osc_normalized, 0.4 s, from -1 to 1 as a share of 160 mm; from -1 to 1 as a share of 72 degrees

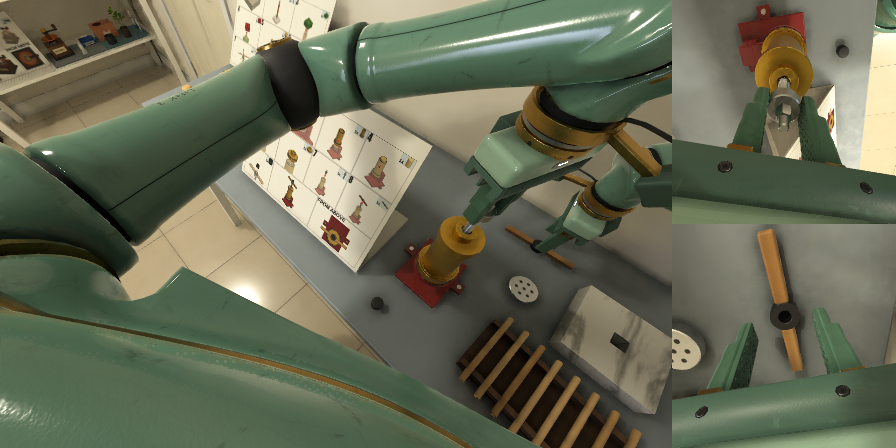R 562 -279 46, 0 0 -100, 96 -29 0, 50. L 383 -68 268, 0 0 -100, -73 68 0, 27. Base. Camera 130 28 550, 46 21 -86, 42 -91 0

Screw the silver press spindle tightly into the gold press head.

[0.000, 0.000, 0.000, 0.000, 0.000, 0.000, 0.09, 0.004, -0.003, 0.007, -0.001, 0.000, 0.084, 0.33, 0.000, 0.000, 0.000]
